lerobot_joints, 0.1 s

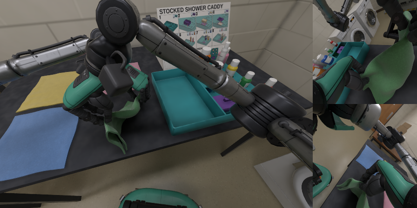R joints 84 3 -61 104 87 -86 -15, 317 169 147, 0 0 -100, -35 94 0, 1, tips 16 30 124, 21 46 124, 8 46 125, -13 47 122, -27 49 110. L joints 97 52 -83 103 117 -74 -61, 463 112 62, 1 2 -100, 30 95 2, 3, tips 14 -37 123, 16 -55 125, 4 -55 126, -13 -48 122, -28 -50 109. Torso joints 171. Base. Head 6 37. Camera 180 9 388, 64 8 -76, 10 -100 -2
{"right_j1.pos": 83.6, "right_j2.pos": 2.5, "right_j3.pos": -60.6, "right_j4.pos": 104.5, "right_j5.pos": 86.6, "right_j6.pos": -85.8, "right_j7.pos": -14.8, "right_grip.pos": 1, "right_thumb_x.pos": 15.6, "right_thumb_y.pos": 30.1, "right_thumb_z.pos": 124.0, "right_index_x.pos": 21.0, "right_index_y.pos": 46.2, "right_index_z.pos": 124.2, "right_middle_x.pos": 7.5, "right_middle_y.pos": 46.1, "right_middle_z.pos": 125.2, "right_ring_x.pos": -12.5, "right_ring_y.pos": 46.8, "right_ring_z.pos": 121.7, "right_little_x.pos": -27.1, "right_little_y.pos": 49.5, "right_little_z.pos": 109.6, "left_j1.pos": 96.5, "left_j2.pos": 52.5, "left_j3.pos": -82.7, "left_j4.pos": 102.9, "left_j5.pos": 117.4, "left_j6.pos": -74.4, "left_j7.pos": -61.0, "left_grip.pos": 3, "left_thumb_x.pos": 13.9, "left_thumb_y.pos": -37.1, "left_thumb_z.pos": 123.2, "left_index_x.pos": 16.4, "left_index_y.pos": -55.1, "left_index_z.pos": 125.3, "left_middle_x.pos": 3.6, "left_middle_y.pos": -54.8, "left_middle_z.pos": 126.0, "left_ring_x.pos": -12.7, "left_ring_y.pos": -48.4, "left_ring_z.pos": 122.1, "left_little_x.pos": -28.0, "left_little_y.pos": -50.5, "left_little_z.pos": 109.2, "t1.pos": 170.5, "forward.pos": 0.0, "left.pos": 0.0, "turn_left.pos": 0.0, "pan.pos": 5.7, "tilt.pos": 37.3}

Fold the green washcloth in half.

{"right_j1.pos": 84.3, "right_j2.pos": 1.3, "right_j3.pos": -60.7, "right_j4.pos": 103.2, "right_j5.pos": 86.5, "right_j6.pos": -85.7, "right_j7.pos": -14.7, "right_grip.pos": 0, "right_thumb_x.pos": 18.4, "right_thumb_y.pos": 60.6, "right_thumb_z.pos": 111.9, "right_index_x.pos": 18.7, "right_index_y.pos": 30.0, "right_index_z.pos": 116.1, "right_middle_x.pos": 4.5, "right_middle_y.pos": 37.7, "right_middle_z.pos": 120.0, "right_ring_x.pos": -12.6, "right_ring_y.pos": 47.2, "right_ring_z.pos": 121.7, "right_little_x.pos": -27.1, "right_little_y.pos": 50.3, "right_little_z.pos": 109.6, "left_j1.pos": 98.0, "left_j2.pos": 56.2, "left_j3.pos": -81.4, "left_j4.pos": 103.8, "left_j5.pos": 118.4, "left_j6.pos": -74.4, "left_j7.pos": -57.6, "left_grip.pos": 0, "left_thumb_x.pos": 19.1, "left_thumb_y.pos": -65.6, "left_thumb_z.pos": 110.1, "left_index_x.pos": 19.5, "left_index_y.pos": -36.7, "left_index_z.pos": 117.6, "left_middle_x.pos": 4.5, "left_middle_y.pos": -44.5, "left_middle_z.pos": 120.7, "left_ring_x.pos": -12.7, "left_ring_y.pos": -48.1, "left_ring_z.pos": 122.0, "left_little_x.pos": -28.0, "left_little_y.pos": -50.1, "left_little_z.pos": 109.2, "t1.pos": 170.0, "forward.pos": -0.3, "left.pos": 0.1, "turn_left.pos": 0.0, "pan.pos": 5.6, "tilt.pos": 37.3}
